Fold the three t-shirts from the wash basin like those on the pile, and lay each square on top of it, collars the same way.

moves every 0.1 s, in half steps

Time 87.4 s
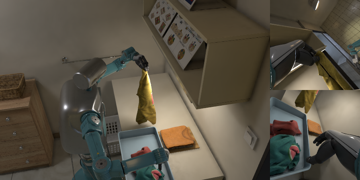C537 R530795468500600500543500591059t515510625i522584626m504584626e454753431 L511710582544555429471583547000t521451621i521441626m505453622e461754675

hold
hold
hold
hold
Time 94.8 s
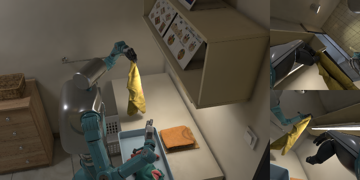C537 R515778520512553584508415552059t515510625i522584626m504584626e450809458 L493710608544555429471583547000t521451621i521441626m505454621e439760690

hold
hold
hold
hold
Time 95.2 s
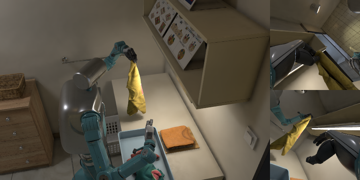C537 R515778520512553584508415552059t515510625i522584626m504584626e450809458 L493710608544555429471583547000t521451621i521441626m505454621e439760690

hold
hold
hold
hold
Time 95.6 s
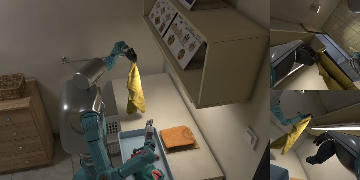C537 R514778520512553584508415552059t515510625i522584626m504584626e450809458 L493710608544555429471583547000t521451621i521441626m505454621e439760690

hold
hold
hold
hold
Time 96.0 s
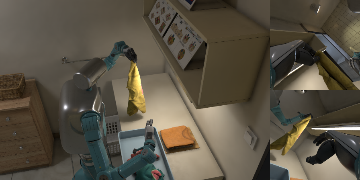C537 R515778520512553584508415552059t515510625i522584626m504584626e450809458 L493710608544555429471583547000t521451621i521441626m505454621e439760690

hold
hold
B499501500
B493507500
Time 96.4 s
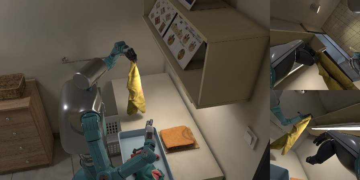C537 R514778521512553584508415552059t515510625i522584626m504584626e450809458 L493710608544555429471583548000t521451621i521441626m505454621e438760690

B483517499
B474527498
B466535497
B461540497
